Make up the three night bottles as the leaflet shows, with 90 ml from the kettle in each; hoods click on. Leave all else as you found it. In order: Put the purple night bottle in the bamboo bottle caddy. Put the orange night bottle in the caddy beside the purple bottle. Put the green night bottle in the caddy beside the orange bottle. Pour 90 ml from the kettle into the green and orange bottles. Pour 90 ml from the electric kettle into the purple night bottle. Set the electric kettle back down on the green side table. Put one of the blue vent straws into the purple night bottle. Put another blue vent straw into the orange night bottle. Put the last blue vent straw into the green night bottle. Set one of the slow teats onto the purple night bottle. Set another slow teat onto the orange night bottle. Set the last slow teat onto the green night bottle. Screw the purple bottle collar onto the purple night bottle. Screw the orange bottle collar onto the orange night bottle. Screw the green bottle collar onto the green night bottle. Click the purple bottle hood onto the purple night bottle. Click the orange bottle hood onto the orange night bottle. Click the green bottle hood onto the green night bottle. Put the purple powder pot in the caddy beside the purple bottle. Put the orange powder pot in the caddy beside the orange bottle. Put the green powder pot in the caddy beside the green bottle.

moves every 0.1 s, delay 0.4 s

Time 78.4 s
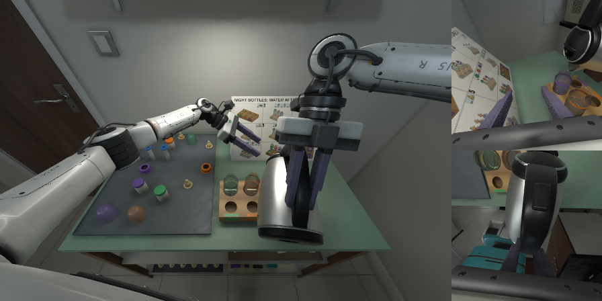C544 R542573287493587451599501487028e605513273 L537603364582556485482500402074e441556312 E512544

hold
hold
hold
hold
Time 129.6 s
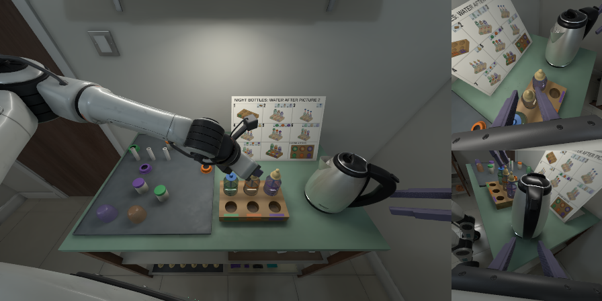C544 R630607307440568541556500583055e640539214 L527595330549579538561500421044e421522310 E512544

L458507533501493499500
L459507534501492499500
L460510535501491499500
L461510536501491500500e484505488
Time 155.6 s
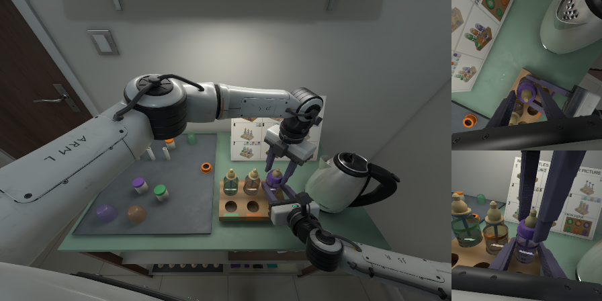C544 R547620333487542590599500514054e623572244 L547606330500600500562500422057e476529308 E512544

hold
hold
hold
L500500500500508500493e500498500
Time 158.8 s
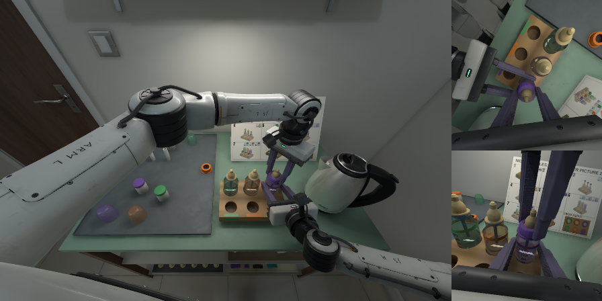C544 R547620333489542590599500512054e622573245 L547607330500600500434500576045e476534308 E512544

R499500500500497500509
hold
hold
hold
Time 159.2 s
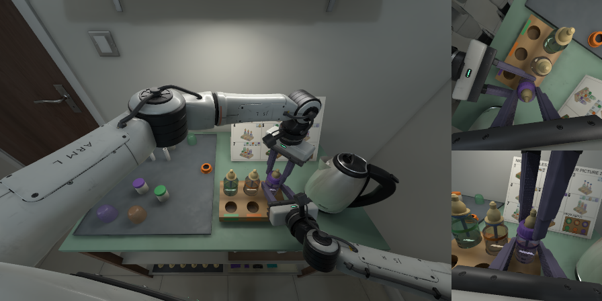C544 R547620333489542590599500512054e622573245 L547607330500600500435500576045e476534308 E512544

hold
hold
R501500493 L500489500
R503500484 L499474501500498500500
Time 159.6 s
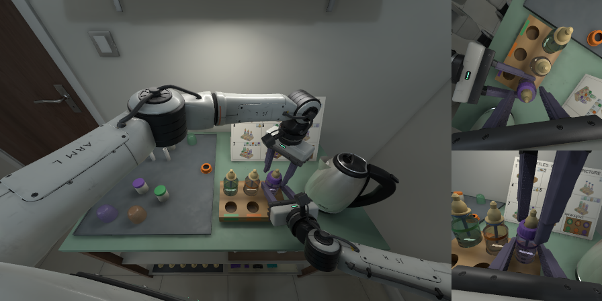C544 R547620333487542590599500514054e622573245 L547608330500600500436500577064e475534308 E512544

R503500477 L496469504500491500500
R503500475 L491474507500484501500
R498500478 L484482511500474500500
R489500483 L479488515500463500500
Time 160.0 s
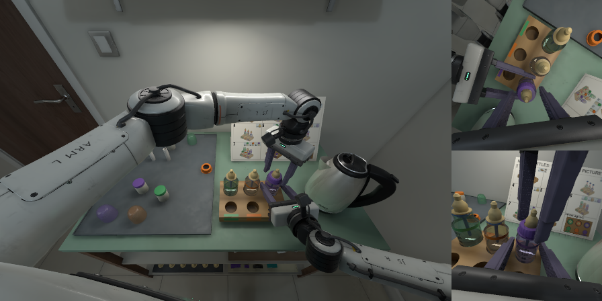C544 R547620332487542590599500515063e623572243 L547606330500600500437500577064e475533308 E512544

R481500490e489511510 L477493516500456500500e482491505
R476500495 L477498514500452500500
R475500499 L477502513500450500500
R475500500 L477504512499450500500
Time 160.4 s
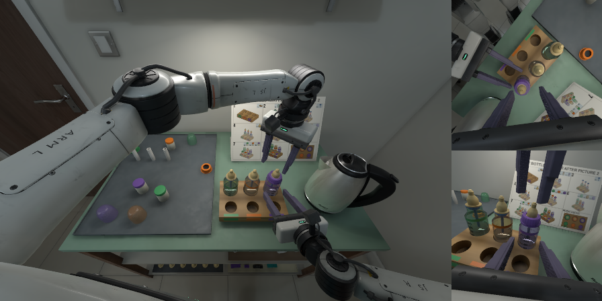C544 R547620322486542590599500515063e625573238 L543594333500600500419500559064e471526310 E512544

R478500501 L478506512499450500500
R482500501 L478507512500450500500
R488500500 L478508511500451500500
L478508510500451500500
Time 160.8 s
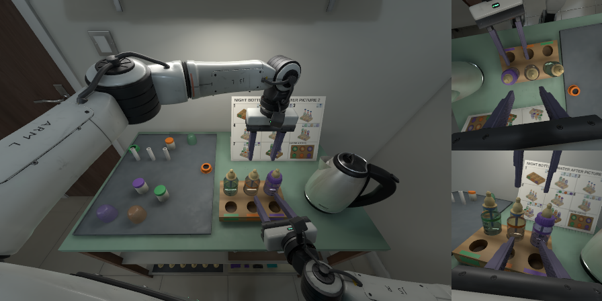C544 R538620318487542590599500515063e619579243 L533593340500600500400500491064e463523312 E512544

L478510510500450500500
L478510510500450500500e485499502
L478511510500450501500e485498500
L479510510500450500500e485498500
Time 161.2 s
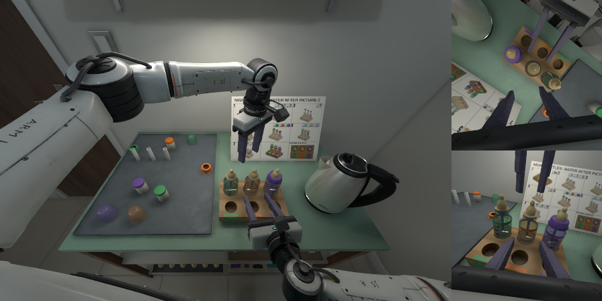C544 R530620319487542590599500515063e613583247 L523595345500600500435500424064e454524313 E512544

L479512509500450500500e485500500
L479512509500450500500e485502500
L479513508500451500500
L479514508500451500500
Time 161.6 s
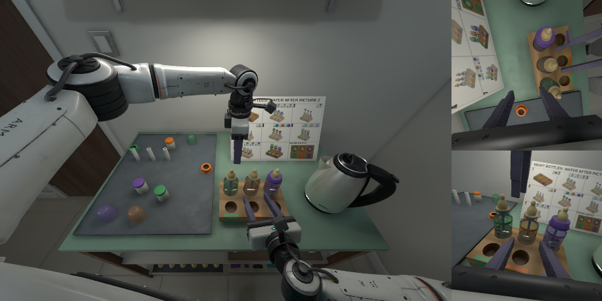C544 R530620319487542590599500515063e613583247 L514599349500600500496500400064e447524314 E512544

L479514508500450500500
L480514508500450500500
L480515508500450500500
L481515508500450500500
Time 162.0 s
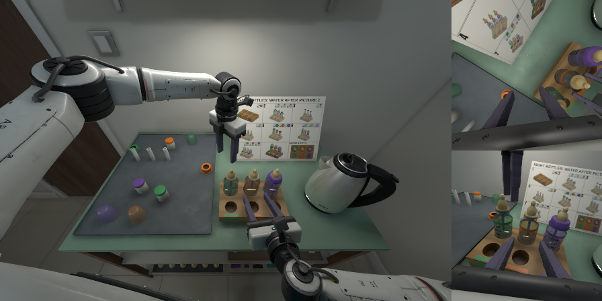C544 R530620319487542590599500515063e613583247 L504605353500600500567500426064e440525314 E512544

L481516507500451501500
L480517507500451501500
L479518507500457500500e491504499
L478520507500467500500e492504499
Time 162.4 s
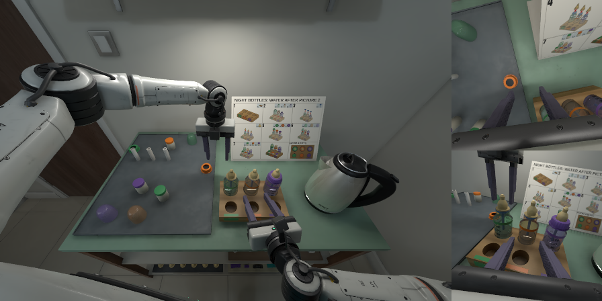C544 R530620319487542590599500515063e613583247 L494612357500600500600500503064e435527314 E512544

L484514505500481500500
L494506502500493500500
hold
hold
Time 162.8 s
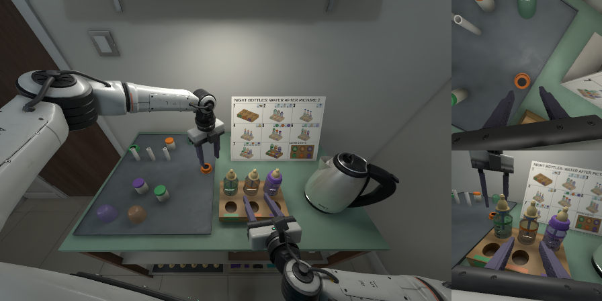C544 R530620319487542590599500515063e613583247 L486619360500600500577500563064e431529314 E512544

hold
hold
hold
hold
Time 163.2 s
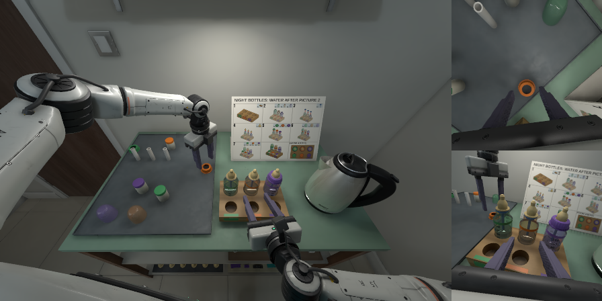C544 R530620319487542590599500515063e613583247 L481624361500600500559500581064e429530313 E512544

hold
hold
hold
L500508500
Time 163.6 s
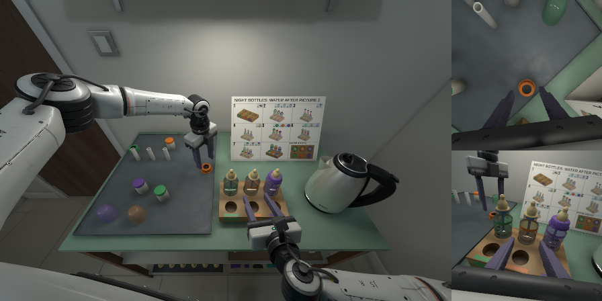C544 R530620319487542590599500515063e613583247 L481624361500600500560500580064e429530313 E512544

L500516500
L500518500
L500515500
L500513500
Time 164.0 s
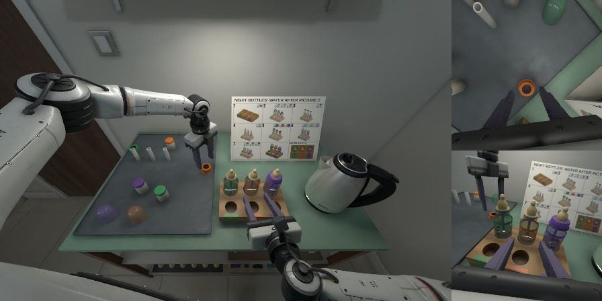C544 R530620319487542590599500515063e613583247 L481624361500600500560500580064e429530313 E512544

L499511500
hold
L500502501
hold
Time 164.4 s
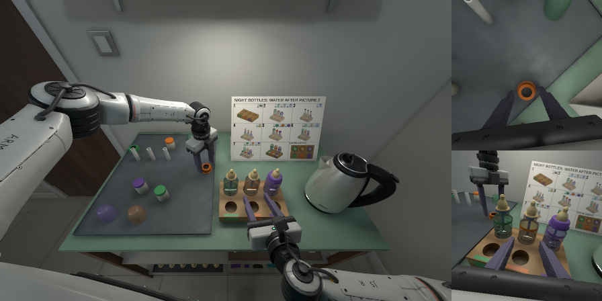C544 R530620319487542590599500515063e613583247 L481631361500600499560500580064e431534314 E512544

L500500500
hold
hold
hold
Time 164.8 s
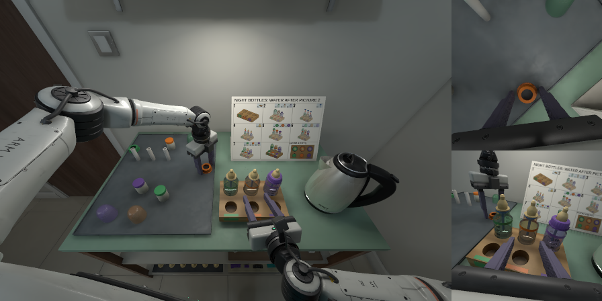C544 R530620319487542590599500515063e613583247 L481634361500600500560500580064e431536314 E512544

hold
hold
hold
hold
